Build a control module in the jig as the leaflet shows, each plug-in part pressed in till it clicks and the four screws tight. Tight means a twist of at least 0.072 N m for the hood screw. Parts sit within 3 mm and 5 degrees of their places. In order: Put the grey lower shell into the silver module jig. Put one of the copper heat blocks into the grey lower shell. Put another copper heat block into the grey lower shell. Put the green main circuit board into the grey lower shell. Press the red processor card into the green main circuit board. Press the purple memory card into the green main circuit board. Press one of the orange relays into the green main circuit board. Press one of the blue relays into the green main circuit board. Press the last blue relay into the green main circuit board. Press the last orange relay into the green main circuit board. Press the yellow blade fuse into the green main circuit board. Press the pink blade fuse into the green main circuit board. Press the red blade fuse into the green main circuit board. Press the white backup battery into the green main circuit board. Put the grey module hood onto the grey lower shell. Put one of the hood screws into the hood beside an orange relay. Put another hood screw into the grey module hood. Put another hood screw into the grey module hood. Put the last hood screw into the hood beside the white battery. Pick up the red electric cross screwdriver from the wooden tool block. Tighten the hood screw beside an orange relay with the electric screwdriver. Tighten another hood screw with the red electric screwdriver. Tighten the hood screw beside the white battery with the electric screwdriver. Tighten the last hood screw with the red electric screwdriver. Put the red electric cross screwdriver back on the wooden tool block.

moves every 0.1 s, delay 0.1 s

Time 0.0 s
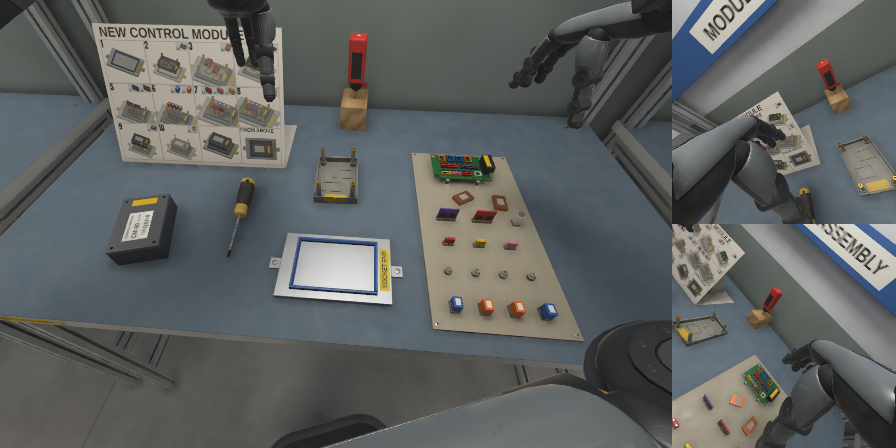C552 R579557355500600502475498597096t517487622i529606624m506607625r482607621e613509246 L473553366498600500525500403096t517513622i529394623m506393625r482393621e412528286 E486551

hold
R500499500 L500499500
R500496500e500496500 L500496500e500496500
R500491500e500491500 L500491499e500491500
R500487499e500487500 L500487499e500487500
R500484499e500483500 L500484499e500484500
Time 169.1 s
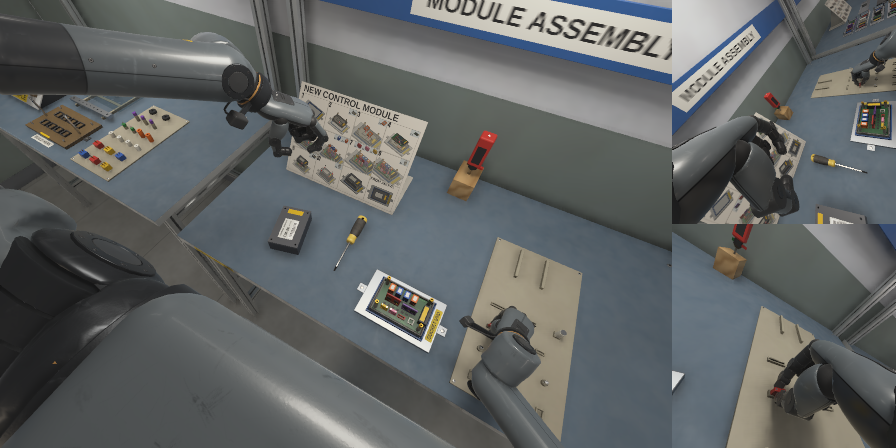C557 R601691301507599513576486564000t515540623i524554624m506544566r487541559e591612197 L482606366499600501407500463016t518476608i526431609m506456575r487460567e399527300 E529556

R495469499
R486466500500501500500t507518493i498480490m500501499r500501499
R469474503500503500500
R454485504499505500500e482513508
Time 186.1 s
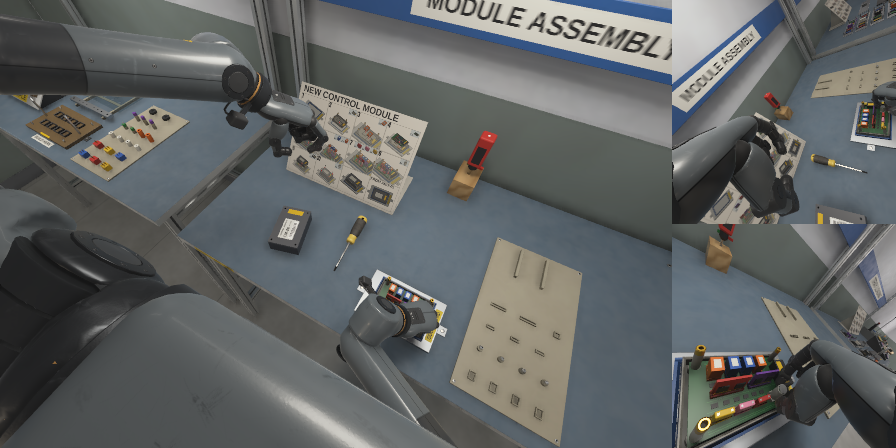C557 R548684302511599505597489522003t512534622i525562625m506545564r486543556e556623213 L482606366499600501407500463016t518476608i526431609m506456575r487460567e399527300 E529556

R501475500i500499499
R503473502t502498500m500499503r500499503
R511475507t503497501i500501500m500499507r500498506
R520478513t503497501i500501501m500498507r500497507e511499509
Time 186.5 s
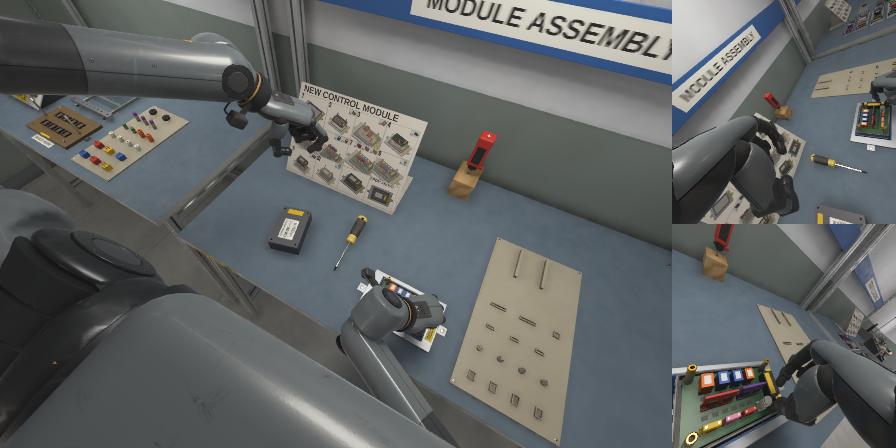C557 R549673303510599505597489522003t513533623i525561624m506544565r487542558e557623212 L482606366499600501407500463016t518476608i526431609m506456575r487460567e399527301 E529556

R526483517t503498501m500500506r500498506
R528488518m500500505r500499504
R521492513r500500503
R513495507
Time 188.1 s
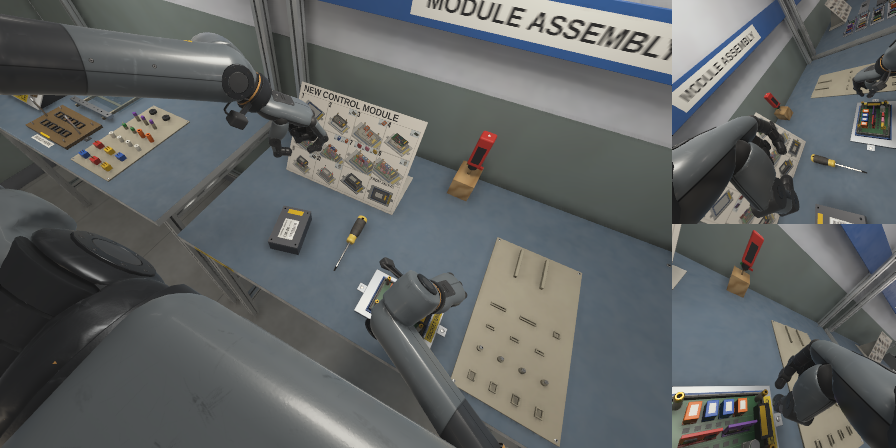C557 R558669311507600504589492546000t517537622i524556623m506544574r487540566e566622215 L482606366499600501407500463016t518476608i526431609m506456575r487460567e399527300 E529556

R490508500499483501500t501512496i499490495m500500497r500500497
R490509500498483502500t501508497i499493497m500500497r500500497
R491509500499483502500t500491503i501509504m500500504r500500503
R491509500499484502500t501496502i501505503m500500504
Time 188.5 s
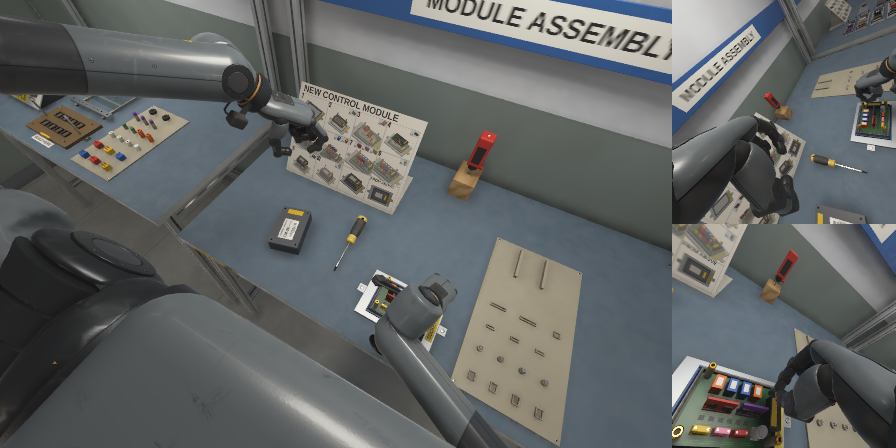C557 R554673311505600503574494567000t516542620i524552621m506544570r487540562e572621212 L482606366499600501407500463016t518476608i526431609m506456575r487460567e399527300 E529556

R491509500498484502500t500492503i500507503m500500505
R491509501498484502500
R491507501499486501500
R493505500500489501500e511496501
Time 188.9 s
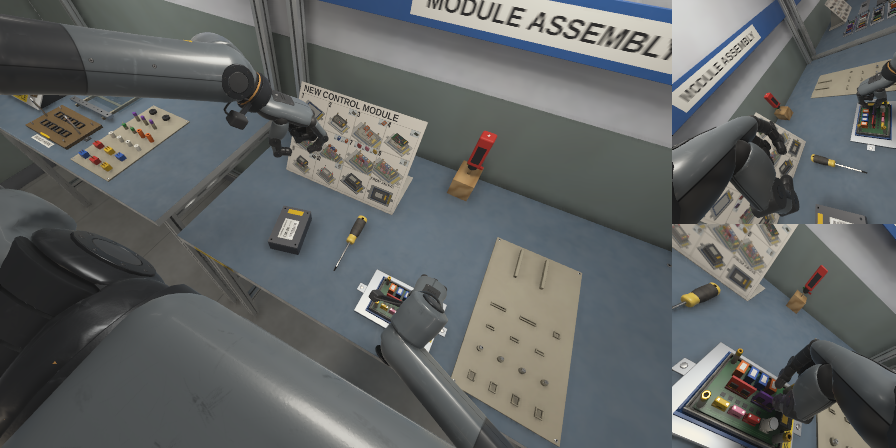C557 R550677311502600502558498581000t517535623i525559625m506543575r487540566e577619211 L482606366499600501407500463016t518476608i526431609m506456575r487460567e399527300 E529556

R497503500500494501500
hold
hold
hold
R500503499
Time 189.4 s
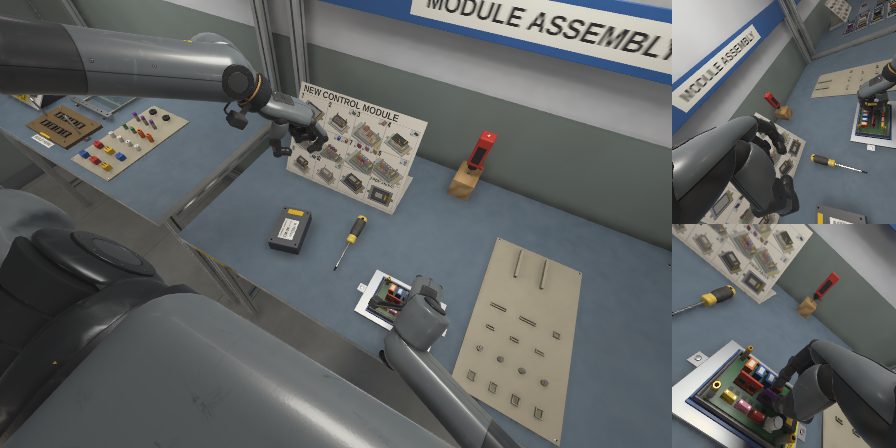C557 R548678311501600501549498587001t516534624i525559625m506543575r487540566e580618211 L482606366499600501407500463016t518476608i526431609m506456575r487460567e399527300 E529556

R500507499
R500508500
R500507500
R500504500500501500500
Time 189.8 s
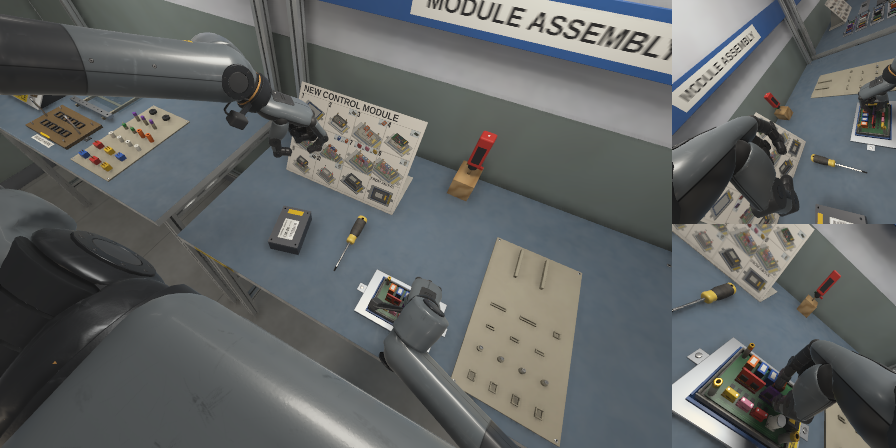C557 R548680311501600501549498587001t516534624i525559625m506543575r487540566e580619211 L482606366499600501407500463016t518476608i526431609m506456575r487460567e399527300 E529556

hold
hold
Rt501503500i500498500
R500500500t500506500i499495500
R500501500
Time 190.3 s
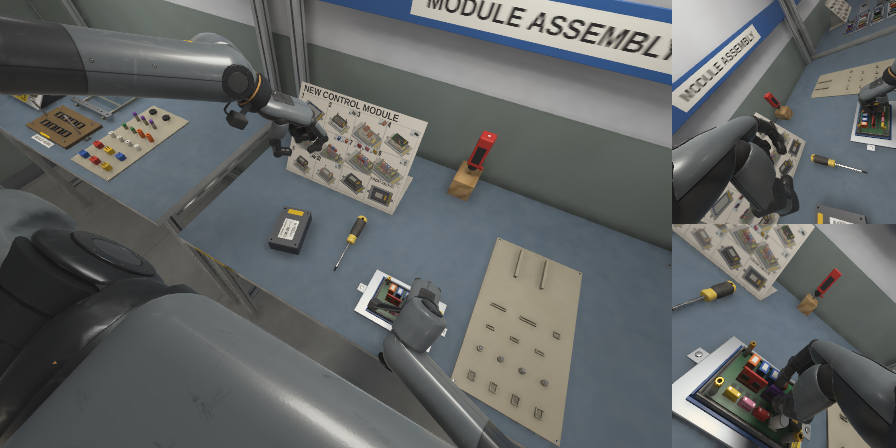C557 R548682311501600501550498587001t517534624i525559625m506543575r487540566e579619211 L482606366499600501407500463016t518476608i526431609m506456575r487460567e399527300 E529556

Rt500505500i500495500
Rt500502500
Rt501506498i500494498m500500499
Rt502512496i499488495m500500497r500500497
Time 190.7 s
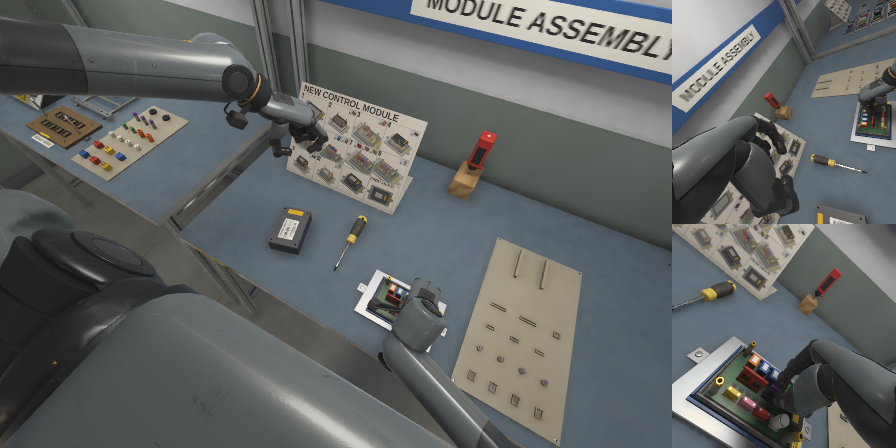C557 R548682311501600501550498587000t516538624i524555626m506543575r487540566e579619211 L482606366499600501407500463016t518476608i526431609m506456575r487460567e399527300 E529556

R500501499t502516494i499485493
R500501498t502515494m500500497r500500497
R499502498t502516494i499485493m500500497r500500497
R499502498m500500497r500500497
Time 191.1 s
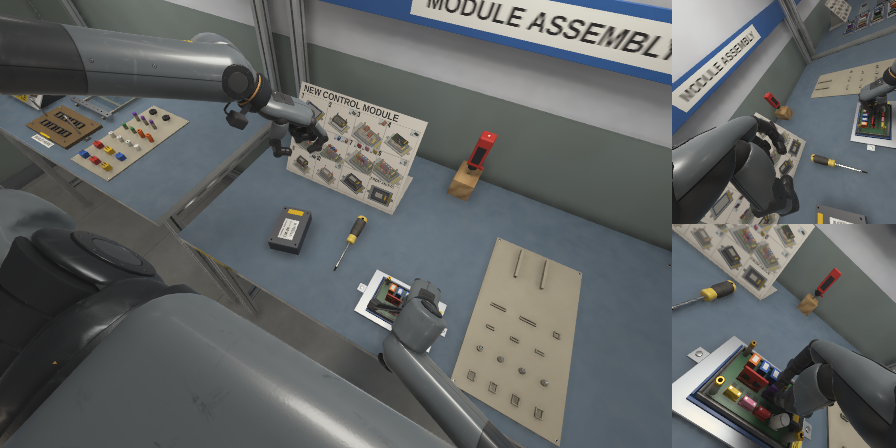C557 R548682311501600501550498587000t516540623i524554625m506543572r487540564e579619211 L482606366499600501407500463016t518476608i526431609m506456575r487460567e399527300 E529556

Rm500500497r500500497
Rt502511496i499488495
R500500499t501504499i500496499m500500501r500500501
R501498499t500499500i500501500r500500502
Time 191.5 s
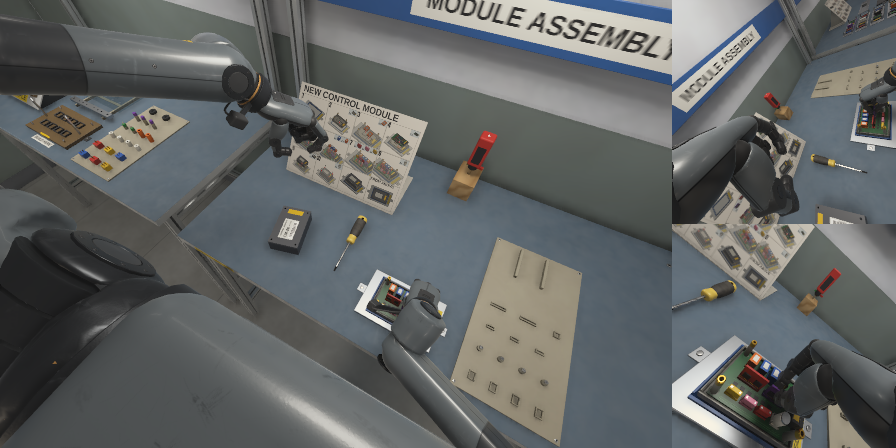C557 R548682311501600502550498586000t516540623i524554625m506544569r487540560e579619211 L482606366499600501407500463016t518476608i526431609m506456575r487460567e399527300 E529556

Rt500499500i500501500
Rt500498500i500501500
Rt500498500i500502500
R500499500t500497500i500503500
R500494500
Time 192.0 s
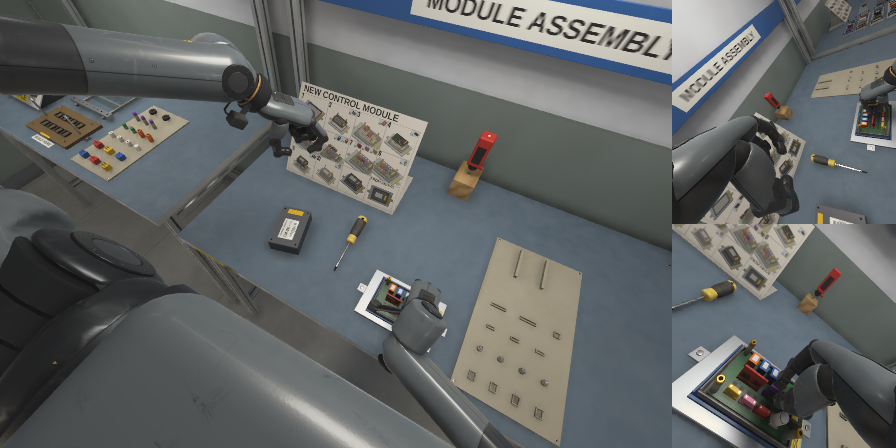C557 R548682310501600501550498587000t516538624i524556625m506544570r487540562e579619211 L482606366499600501407500463016t518476608i526431609m506456575r487460567e399527300 E529556

R500488499t500498500m500500502r500500502
R501487499t500498500m500500503r500500503
R500489500m500500504r500500503
R500493501r500500503
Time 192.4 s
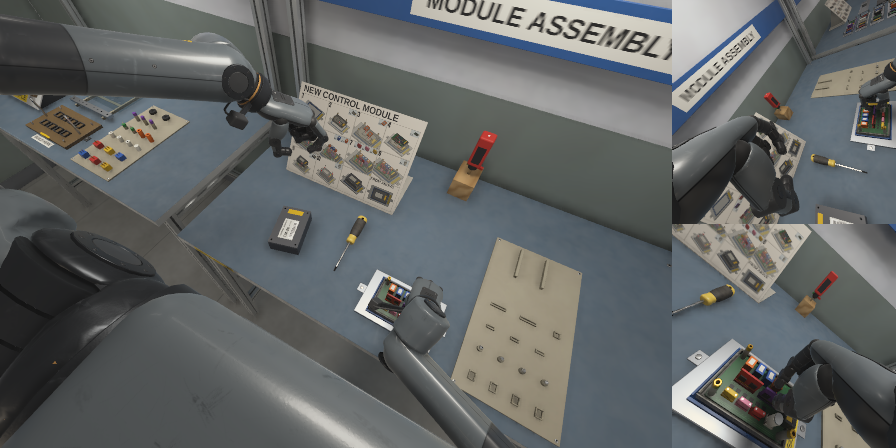C557 R548678310501600501550498587000t516535624i525559625m506543572r487540564e580619210 L482606366499600501407500463016t518476608i526431609m506456575r487460567e399527300 E529556

hold
hold
hold
Lt499501501i500497501m500500501
Lt499512510i501484506m500496513r500500505
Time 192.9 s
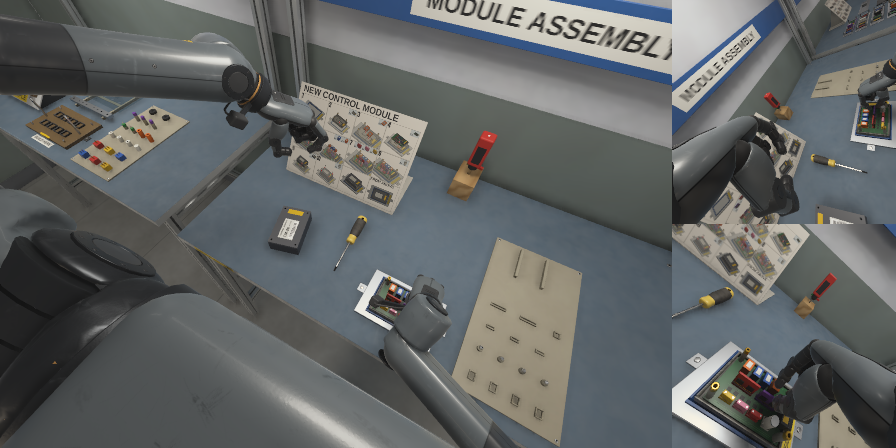C557 R548676310501600501550498587001t516534624i525559625m506543574r487540566e580619210 L482606366499600501407500463016t518476608i526431609m506456575r487460567e399527300 E529556

Lt498531514i503466506m500475533r500490528
Lt499548505i505451499m500435537r497452547
Lt501547491i504461494m500421520r494425536
Lt501532485i503476491m500440501r493425511
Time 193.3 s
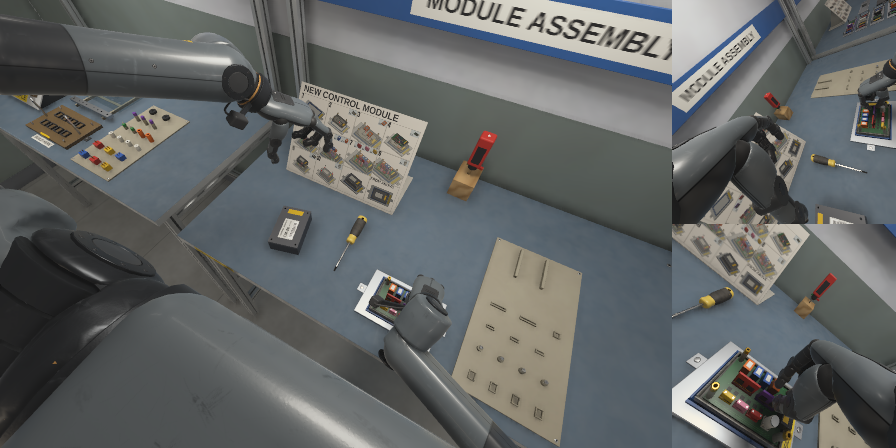C557 R548676310501600501550498587001t516534624i525559625m506543574r487540567e580619210 L482606366499600501407500463073t516504622i529398616m506433608r487450596e399527300 E529556

Li501488493m500472493
R500500499 Li501493496m500489494
Lm500494497r499489494
Lr499493496
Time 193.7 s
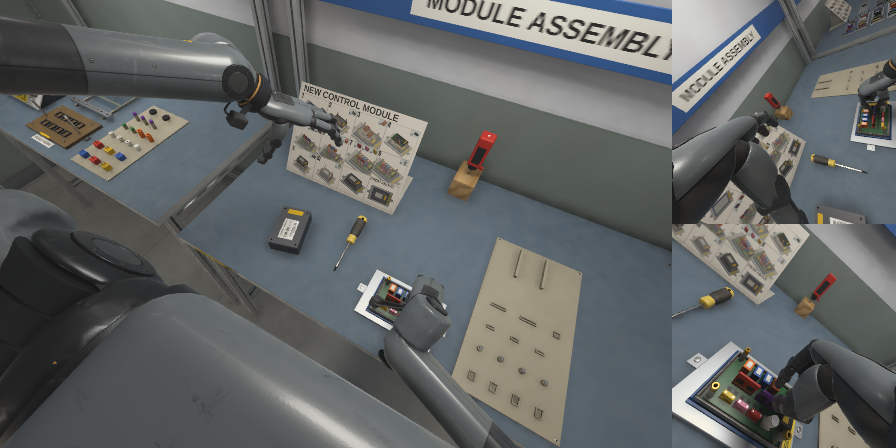C557 R548676310501600501550498587001t516534624i525559625m506543574r487540567e580619210 L482606366499600501407500463096t517530613i532372606m506373609r480376608e399527300 E529556

Lt500503497
Lt500499500i500501501r500499500
R500494500 L498506500500502500500t500495505i499506506m500506506r501506506
R500483500 L496516501500505500500t500490509i499512510m500512510r501512510
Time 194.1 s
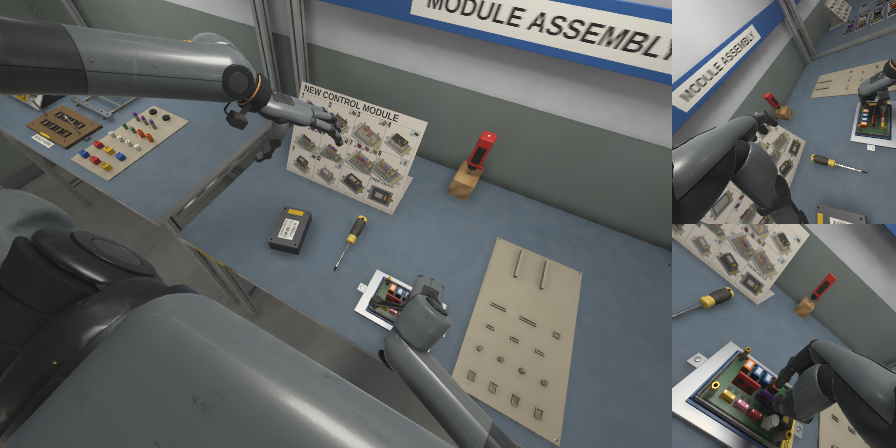C557 R548676310501600501550498587001t516534624i525559625m506543574r487540567e580619210 L482606366499600501407500463096t517536607i532370606m506369607r480370604e399527300 E529556

R503475499e508497499 L493528502501508500500t500488509i499512510m500512510r501513510
R508472496 L490538503501511500500t500493505i500502501m500501500r501505504
R520482490500500499500 L488543505501512499500t500496503i500500499m500499499r500503502
R533501481501500498500 L487547505502513499500t500503498i500504502m500504502r500502502
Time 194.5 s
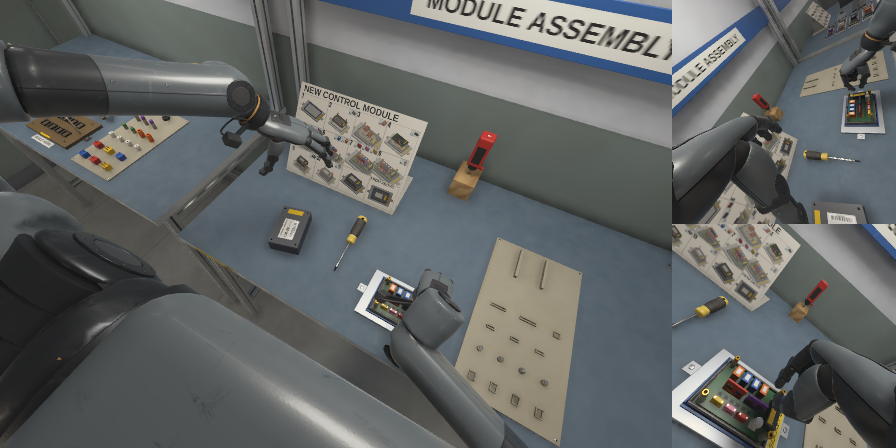C557 R550667309501600502550498587001t516534624i525559625m506543574r487540567e583618209 L479618366500600502403500475096t517525616i530381616m506380617r481382614e398535303 E529556

R541514477502500497500 L486547505502514500500t500501499i500504503m500505504
R544517475502500497500e522483469 L486548505502515500500t500498500m500505504r500502501
R543517476502500498500e521481471 L487548506502514500500i500502502
R543517477502500498500e518481472 L487549505501514500500t500498501i500501501
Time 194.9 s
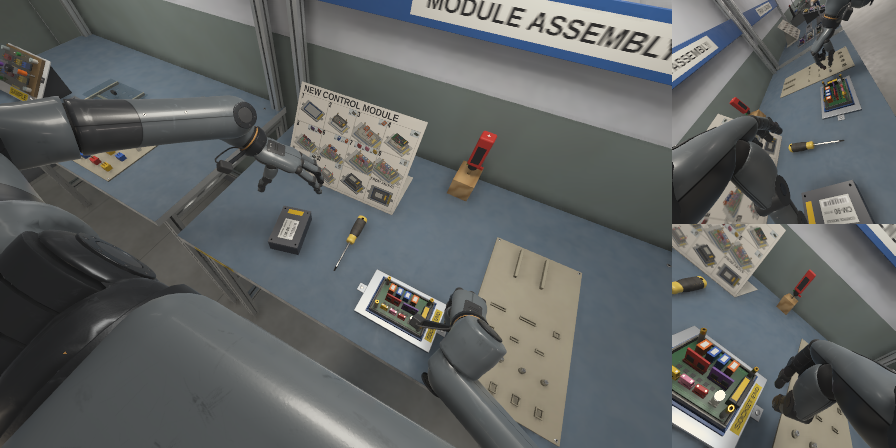C557 R566670301505600504550494586001t516534624i525559625m506543574r487540567e591612197 L473639369502600504400502496096t517524617i530383617m506382618r481384616e399553307 E529556

R541517478502500497500 L487548505501514500500t500499500i500501501m500501500
R536517480 L488545506502513500500t500498501i500501501m500502501
R529514483501500498500 L489542504502511500500t500500499i500501500m500501500
R519509489 L492535502502507501500
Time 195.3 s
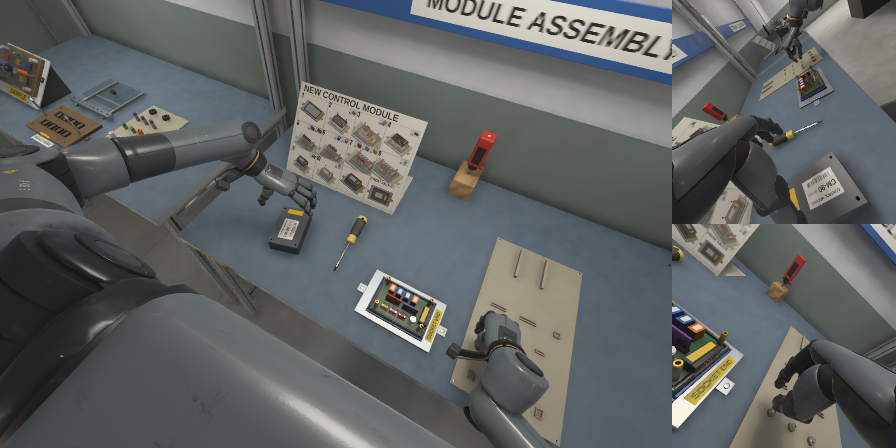C557 R586678290508599506549490586001t516534624i525559625m506543574r487540567e597604186 L467662371503600505402502519096t517521617i530385618m506384620r481384616e405571309 E529556

R510505494 L496530501501503501500e513516504
L499527501500502500500m500499500
L499523500t500501500
L500517500
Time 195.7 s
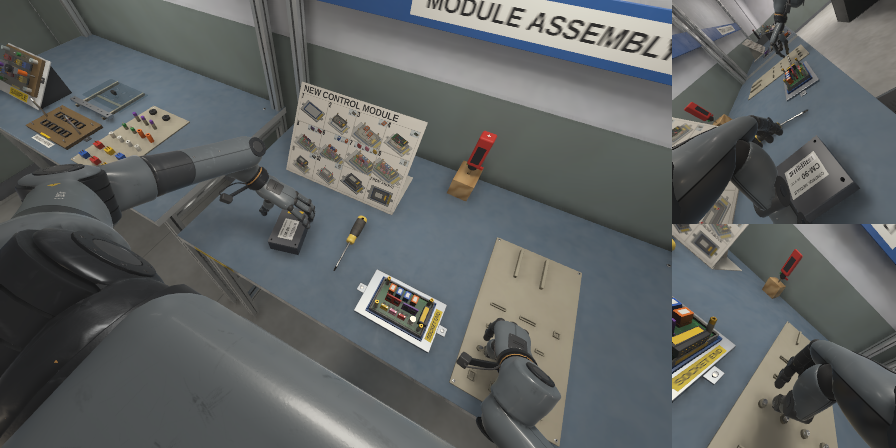C557 R590680288509599507549490586001t516534624i525559625m506543574r487540567e598603184 L465675371504600506403502525096t517521617i530385618m506384619r481384616e411580311 E529556

L500510500
hold
hold
L499500500
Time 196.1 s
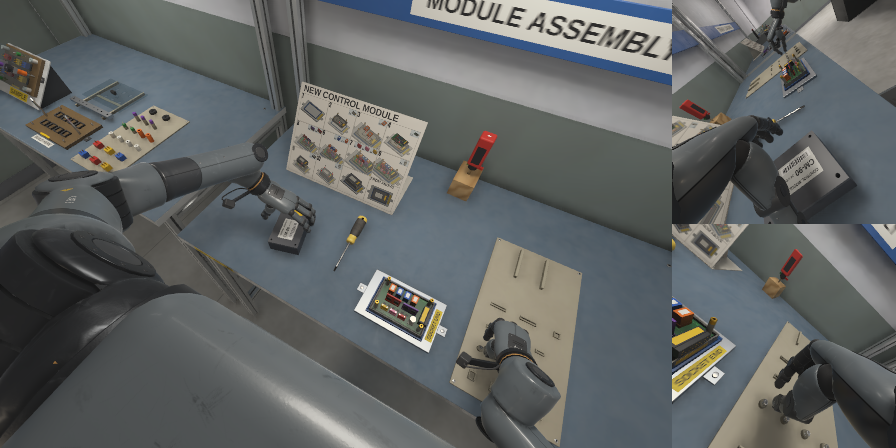C557 R590680288509599507549490586001t516534624i525559625m506543574r487540567e598603183 L465679371504600506403502525096t517522617i530385618m506384619r481384616e414583311 E529556

L499504500501499500500
L499509499
L500512499
L501514500
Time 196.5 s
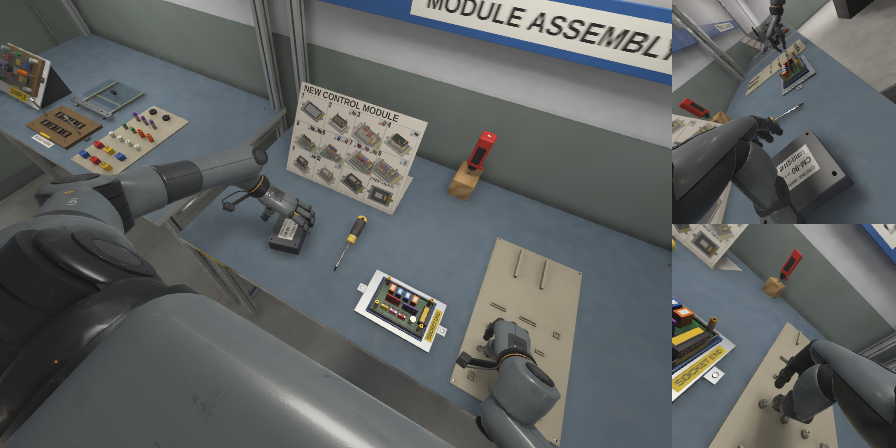C557 R590680288509599507549490586001t516534624i525559625m506543574r487540567e598603183 L465682371503600507403502524096t517522617i530385618m506384619r481384616e414584310 E529556

L501513500
L500511500
L500506500
hold
